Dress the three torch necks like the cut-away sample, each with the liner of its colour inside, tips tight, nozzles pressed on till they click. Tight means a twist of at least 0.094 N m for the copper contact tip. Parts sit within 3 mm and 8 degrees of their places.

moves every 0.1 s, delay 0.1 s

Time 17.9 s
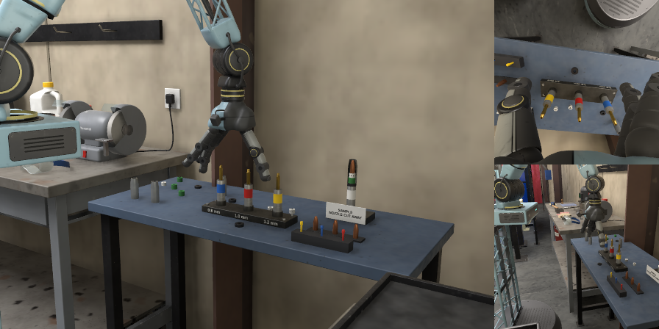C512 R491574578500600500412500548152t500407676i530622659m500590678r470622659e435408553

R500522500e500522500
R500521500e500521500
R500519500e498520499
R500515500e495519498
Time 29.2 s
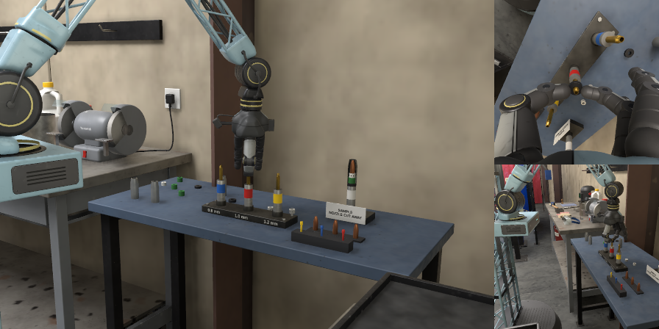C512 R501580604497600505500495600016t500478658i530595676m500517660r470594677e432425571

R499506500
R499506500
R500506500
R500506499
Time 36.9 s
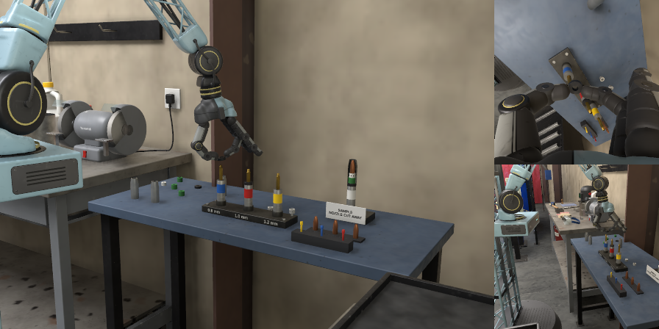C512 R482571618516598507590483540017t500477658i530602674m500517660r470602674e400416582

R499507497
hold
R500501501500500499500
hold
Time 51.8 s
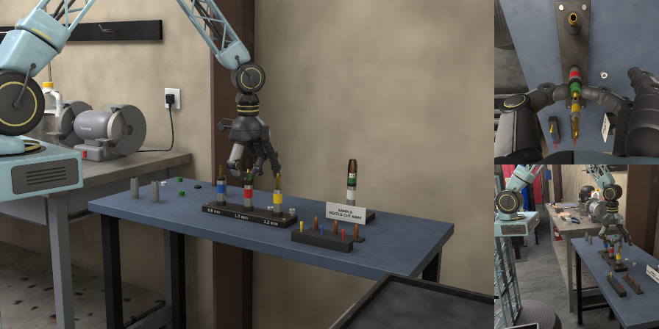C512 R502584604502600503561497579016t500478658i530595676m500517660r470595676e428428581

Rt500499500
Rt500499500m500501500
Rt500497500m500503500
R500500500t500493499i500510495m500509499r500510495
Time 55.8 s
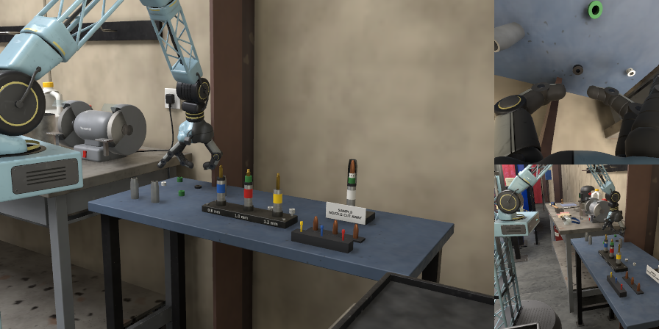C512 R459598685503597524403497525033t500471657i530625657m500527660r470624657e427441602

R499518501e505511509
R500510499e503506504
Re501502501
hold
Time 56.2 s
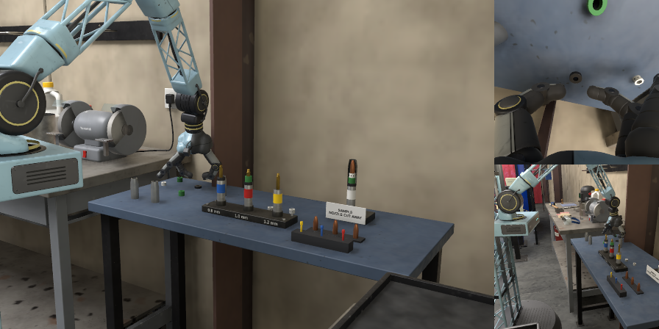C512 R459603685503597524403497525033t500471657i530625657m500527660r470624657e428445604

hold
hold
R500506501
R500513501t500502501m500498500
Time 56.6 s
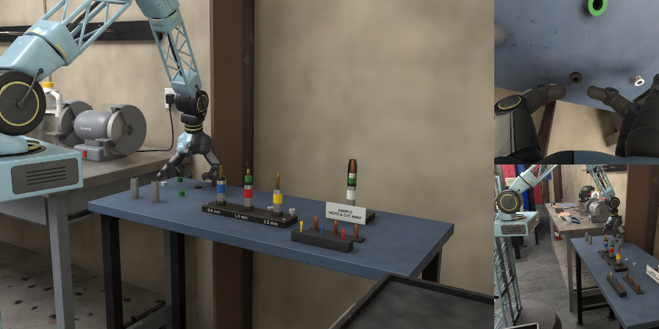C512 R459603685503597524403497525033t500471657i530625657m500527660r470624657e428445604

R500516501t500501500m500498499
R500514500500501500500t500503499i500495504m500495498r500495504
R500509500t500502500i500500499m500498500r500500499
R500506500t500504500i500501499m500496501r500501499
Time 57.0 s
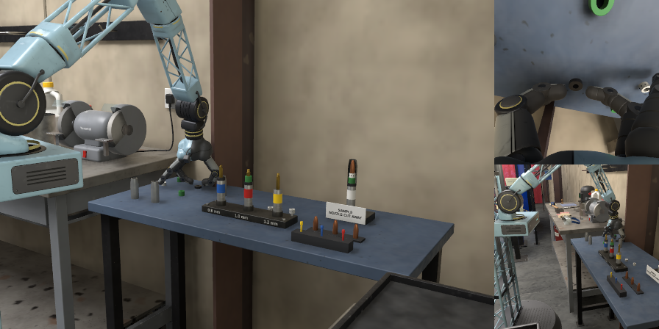C512 R459609686503597524403497525027t500473657i530622658m500524659r470622659e430448607

R500503500m500496501
Rt500504500m500495500
Rt500504500m500495500
Rm500495500
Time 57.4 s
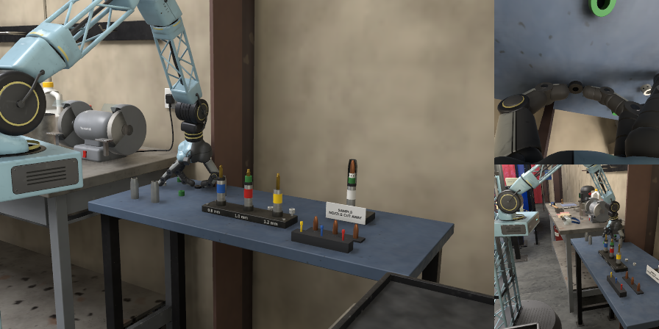C512 R459609686503597524403497525018t500477658i530625657m500518660r470624657e430449607

Rt500504500m500495500
Rt500500499m500499499
Rt500502498i500496504m500496497r500496504
Ri500493506m500495497r500493506
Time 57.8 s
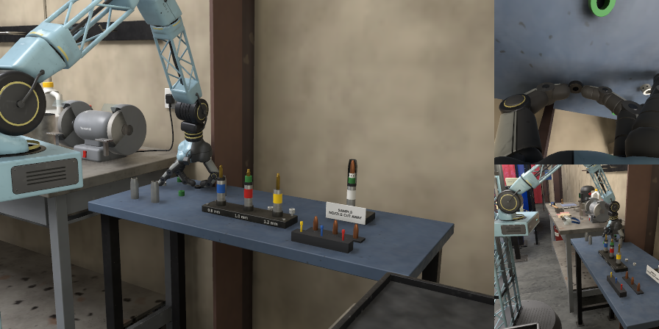C512 R459609686503597524403497525017t500477658i530624657m500517660r470624658e430449607

Ri500493506r500493506
R500498500t500504499i500492506m500494498r500492506
R500494500i500492506r500492506
R501488499t500504498i500492506r500492506
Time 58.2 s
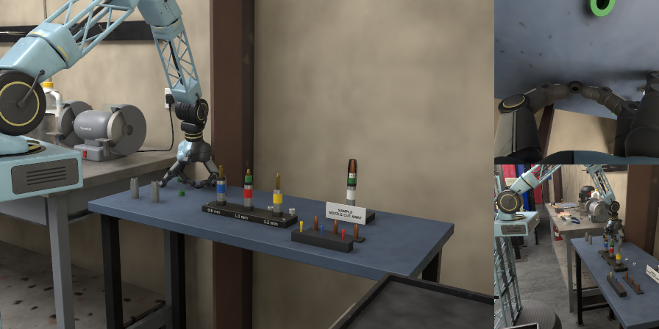C512 R459609686503597524403497525017t500477658i530615665m500517660r470614666e430448607

R501481498i500492505m500494497r500492505
R502474496i500492505r500492505
R504470494i500492505r500493504
R507469490i500492505r500493504
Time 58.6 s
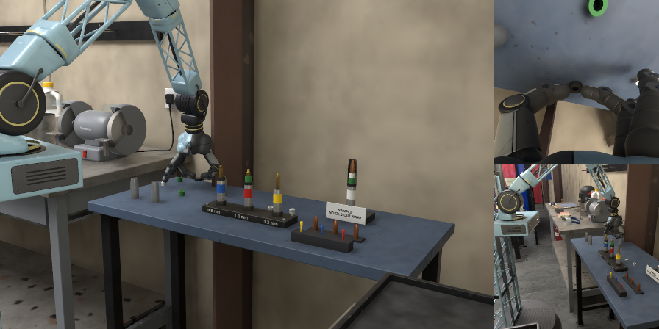C512 R460599684504597525403497526017t500477658i530605672m500517660r470605672e428442602

R509470487
R512473482
R515476478i500499500r500497501
R518479473
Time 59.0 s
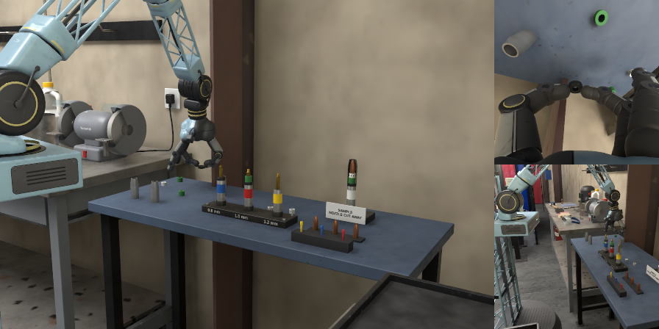C512 R465587676504597525403497525017t500477658i530599675m500517660r470598675e428435592

R520480470500501501500
R523483464499506501500i500497501r500497501
R526485460499512501500e497485477
R527488457499518502500e494486481
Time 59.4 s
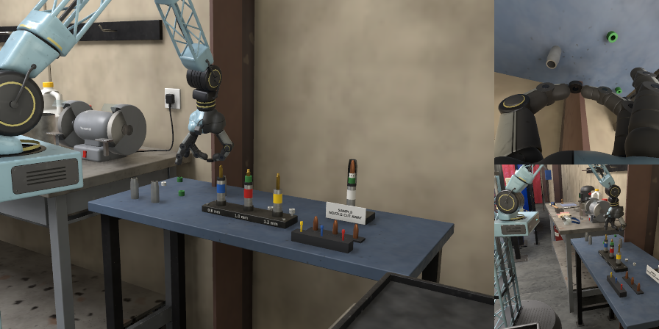C512 R473581664505597524406497533017t500477658i530597675m500517660r470596676e429429582

R530490455500523502500i500498501
R531491453500526502500
R531492452500528501500
R530491453500531501500
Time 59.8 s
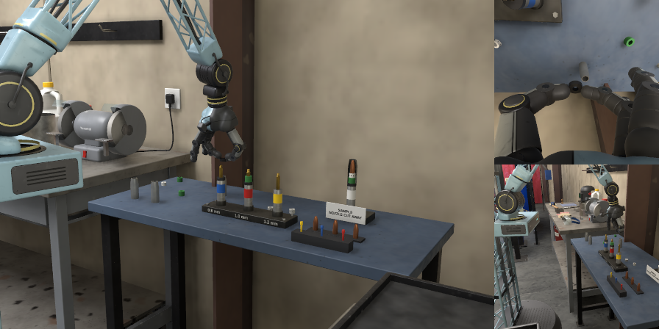C512 R487577643511597522426494567017t500477658i530595676m500517660r470595676e427423574

R530492453501532501500
R530491454502533501500
R531491452503533501500
R530491453503532501500
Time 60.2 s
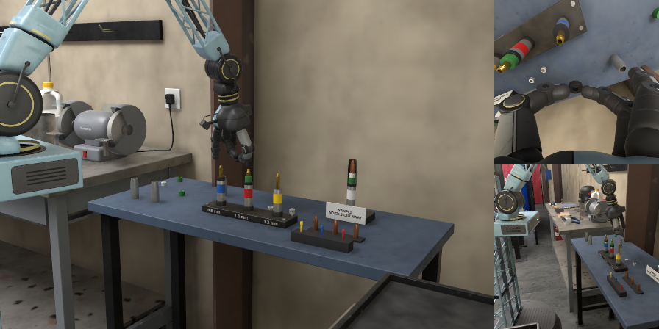C512 R498574626518597519459490591017t500477658i530595676m500517660r470595676e424420570

R530492453503531500500e494495496
R530493453504530500500e495496496
R530493453504528500500e499497493
R529494454504525499500
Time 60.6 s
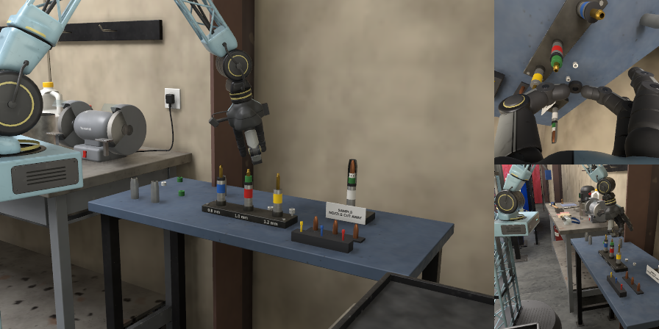C512 R510571607524596516500484599017t500477658i530595676m500517660r470595676e423418566

R527495459503520499500
R522498466502515499500
R518501474502510500500
R512506482501506500500
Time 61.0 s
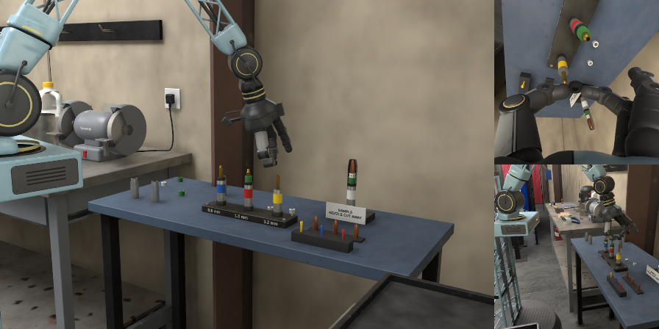C512 R519570593528595514522479595017t500477658i530595676m500517660r470595676e426418562

R506509490500503500500
R501508497
hold
R500501500
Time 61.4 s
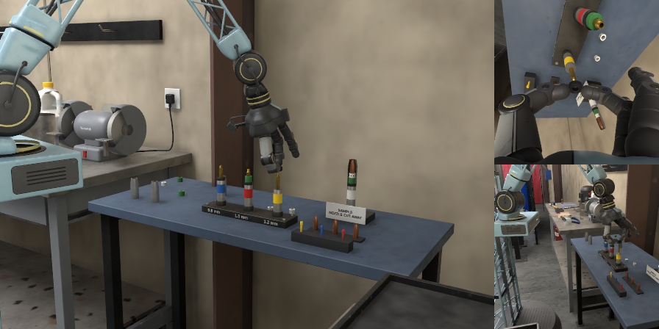C512 R521572590528595513525479595017t500477658i530595676m500517660r470595676e428420562

hold
hold
R500501500
R500503500501499501500
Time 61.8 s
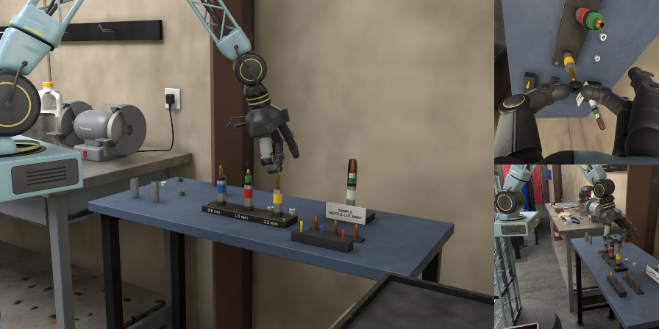C512 R521573590528595513525479595017t500477658i530595676m500517660r470595676e429420562

R500504500501499502500
R501505499
R500504500
R500504501
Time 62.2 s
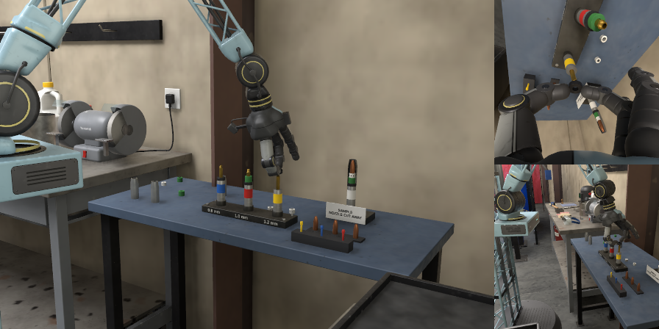C512 R521575590527595514525479595017t500477658i530595676m500517660r470595676e431421561

R500504500
R500504499
R499503498
R499503499499500501500
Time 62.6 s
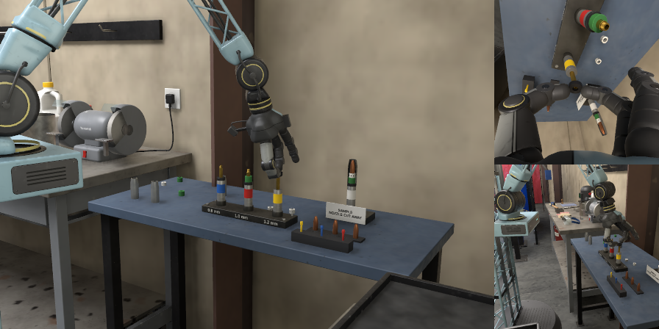C512 R521576590527595514524479595017t500477658i530595676m500517660r470595676e432421561

R500502500498500501500
R500502501497500501500
R501502501497500500500
R501501502496500501500
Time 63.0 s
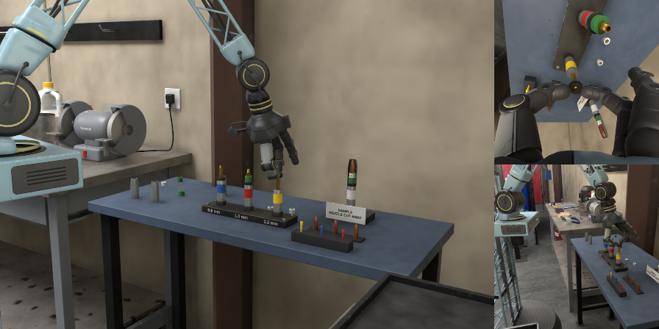C512 R521577590526596511525482595016t500478658i530595676m500517660r470595676e431422565

R501502503494500501500
R501502502492501502500
R500503501492500502500
R500503501493500502500
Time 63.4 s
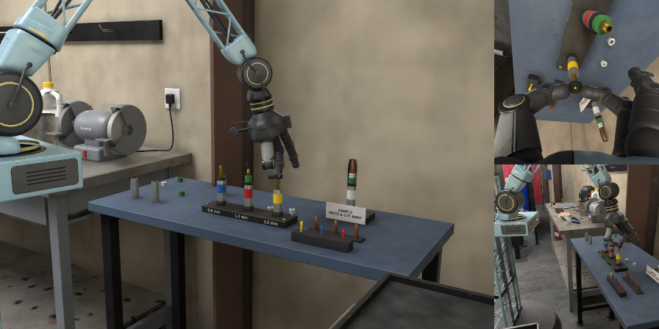C512 R521578591523597502525492596016t500477658i530595676m500517660r470595676e430425574

R500504500495500501500
R500505501t500502499i500502499m500495498r500502499
R500506500i500507496m500497499r500507497
R500506500i500510495r500510495
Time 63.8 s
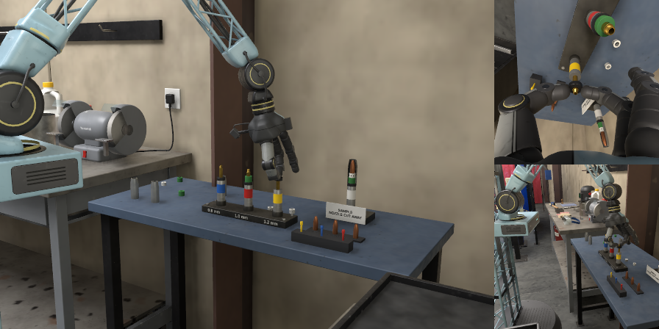C512 R521580591522598498525496597016t500477658i530597675m500517660r470598675e430427578

R500505500i500510495r500510495
R500505500i500508496r500507496
R500505500
R500506500i500503498r500503498
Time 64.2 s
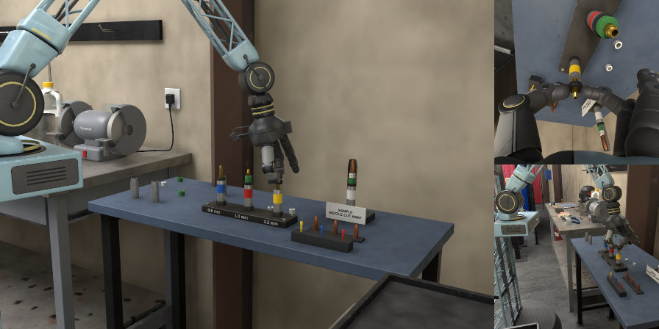C512 R521582591522597498525496597016t500477658i530608670m500517660r470608670e431428579

R500506500
R500506500
R500505500t500501500m500498499
R500506500t500500499i500499501m500499500r500499501
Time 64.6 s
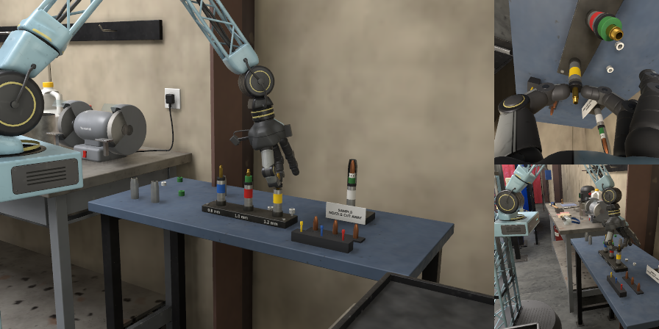C512 R521584591522597498525496597016t500477658i530610669m500517660r470609669e432429579

R500505500t500499500m500501500
hold
Rt500498500m500502500
Rt500498500i500501499m500503500r500501499
Rt500495500i500508494m500507500r500508494
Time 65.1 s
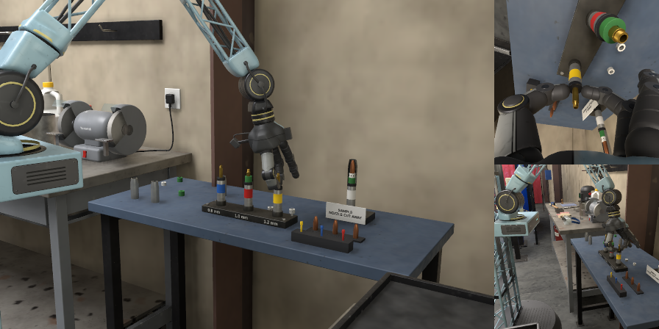C512 R521585591522597498525496597019t500476658i530609669m500518660r470608670e433430580

Rt500493500i500512491m500509500r500512491
Rt500495501i500512491r500512491
Ri500508493r500508493
Rt500499500i500504496r500505496
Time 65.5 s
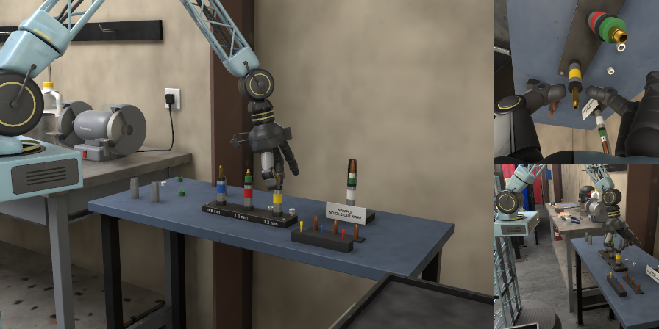C512 R521585591522597498525496597034t500470658i530623659m500527660r470621660e433430579

R500496500i500502498
R500489500i500505496r500502499
R498482501
R494476503e483489499
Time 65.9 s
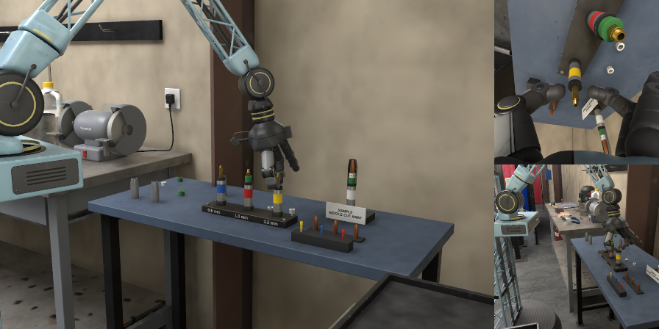C512 R521583591522597498525496597035t500470657i530623659m500528660r470625657e431428578

R489475506500500501500t500501500i500501499m500499499e479488500
R483477510500499502500t500503499i500498501m500496498r500499500
R477482513t500501500i500500499m500498500r500502498
R472487516499499502500t500501500i500501500m500499500
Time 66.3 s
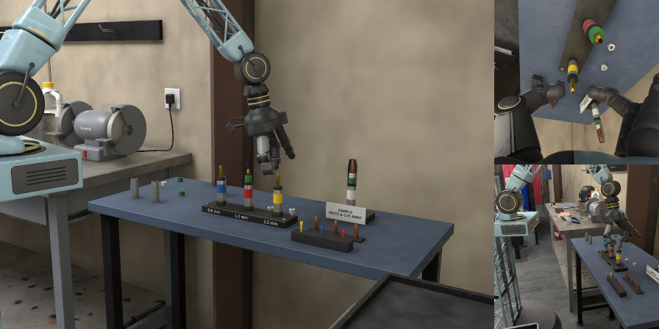C512 R516573594521598499525496597031t500471657i530623658m500526659r470621661e422422578

R466492520499499502500t500503500i500497503m500496499r500502499
R461497522499499502500t500499500i500501500m500500501r500504497
R456500525500499503500t500501501m500501501
R453503528500498504500
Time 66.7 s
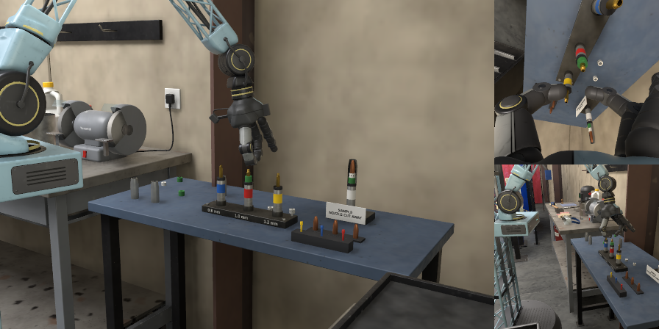C512 R502571602519598498523497597029t500472657i530624658m500524660r470624658e412419579

R453505532500498504500
R454506534500498504500r500502498
R456504537500498504500r500502498e480500513
R458505538500498504500e482502515
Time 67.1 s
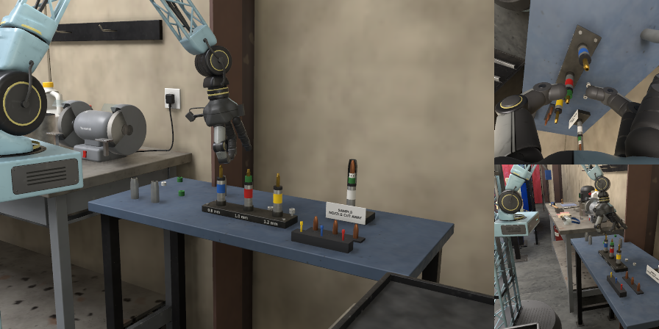C512 R483572615514599499521498598029t500473658i530625657m500525660r470623658e403418583

R460505541500498504500e484504516
R463505543500498504500e487505516
R466505544500498504500e490507516
R470506543501498504500e492508517
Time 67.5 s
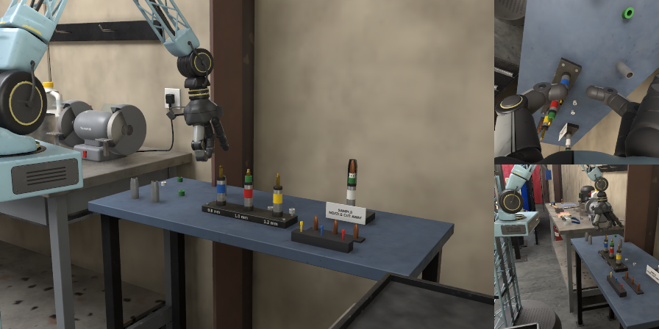C512 R467574631510600499519500598029t500473658i530625657m500525660r470623659e397420590

R474507539501498504500
R477507536501498503500
R479511532
R482515530501499502500
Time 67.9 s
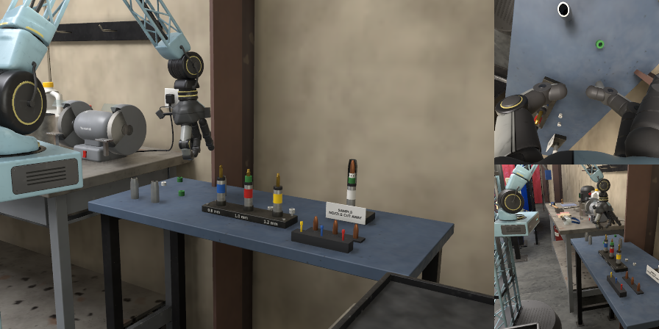C512 R456578648505600499516500599029t500473658i530625657m500525660r470623659e394424597

R484519525501499502500
R487521521501499502500
R489525517500499502500
R492528514
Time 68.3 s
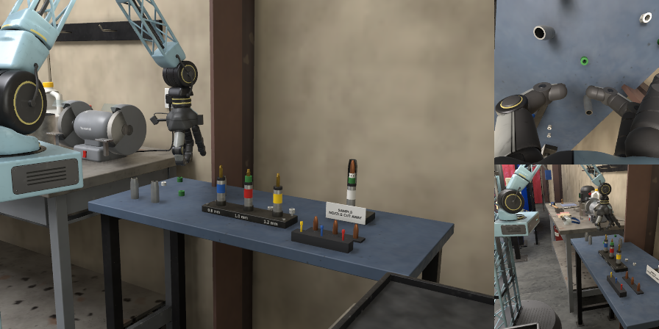C512 R450586657503600499515500599029t500473658i530625657m500525660r470623659e396430605

R495532510501500502500
R496533506
R498530503501499501500
R499524501
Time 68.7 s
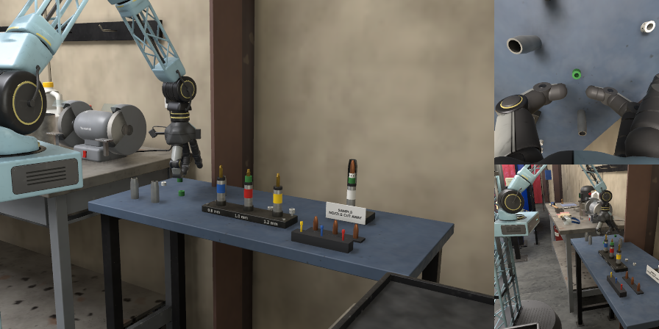C512 R448598660501600499515501599029t500473658i530625657m500525660r470623659e400437612

R500514500
hold
R500501499
hold
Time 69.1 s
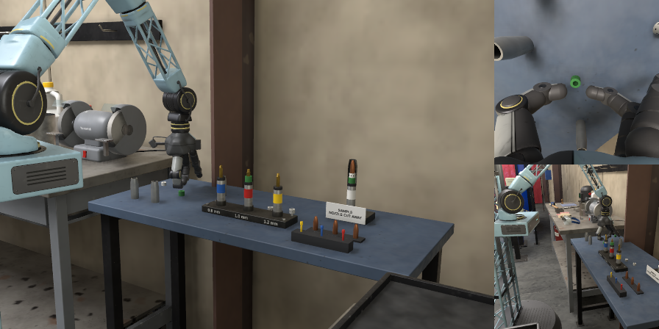C512 R448603661501600500514500599029t500473658i530625657m500525660r470623659e402439613

hold
R500506500
R500512500t500502500m500498500r500502498
R500516500t500501499m500498499
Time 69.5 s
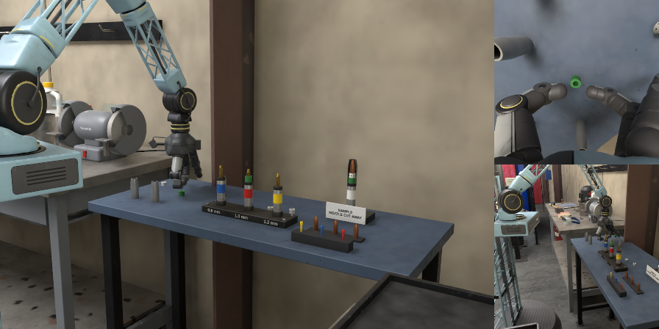C512 R448604661501600500514500599029t500473658i530625657m500525660r470623659e403441614

R500513500t500503498i500497503m500495498r500499501e501508507
R499509499t500503500i500500499m500497500r500503497
R499506500t500504501i500501499m500496501r500503497
R500503500t500503501i500502498m500496501
